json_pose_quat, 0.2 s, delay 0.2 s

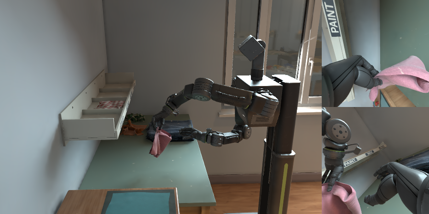R 448 -46 193, 97 20 -11, 22 -95 24, 56, tips 12 5 104, 18 73 106, 3 73 105, -11 74 102, -23 74 92. L 596 27 252, 12 70 -70, -96 26 11, 0, tips 13 -28 106, 19 -41 105, 2 -40 106, -11 -39 103, -23 -40 92. Base. Camera 579 1494 867, 0 -95 -31, -100 1 -2
{"right": {"position": [0.448, -0.046, 0.193], "rotation": [0.013, 0.726, 0.164, 0.668], "gripper": 0.056, "thumb": [0.012, 0.005, 0.104], "index": [0.018, 0.073, 0.106], "middle": [0.003, 0.073, 0.105], "ring": [-0.011, 0.074, 0.102], "little": [-0.023, 0.074, 0.092]}, "left": {"position": [0.596, 0.027, 0.252], "rotation": [0.276, -0.543, 0.745, 0.272], "gripper": 0.000, "thumb": [0.013, -0.028, 0.106], "index": [0.019, -0.041, 0.105], "middle": [0.002, -0.040, 0.106], "ring": [-0.011, -0.039, 0.103], "little": [-0.023, -0.040, 0.092]}, "base": [0.000, 0.000, 0.000]}

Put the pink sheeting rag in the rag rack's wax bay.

{"right": {"position": [0.460, -0.028, 0.197], "rotation": [-0.071, 0.728, 0.086, 0.676], "index": [0.018, 0.074, 0.106], "middle": [0.003, 0.074, 0.105], "little": [-0.023, 0.076, 0.091]}, "left": {"position": [0.598, 0.020, 0.251], "rotation": [0.275, -0.548, 0.741, 0.274], "thumb": [0.015, -0.056, 0.094], "index": [0.016, -0.028, 0.099], "middle": [0.004, -0.034, 0.102], "ring": [-0.010, -0.039, 0.102]}}
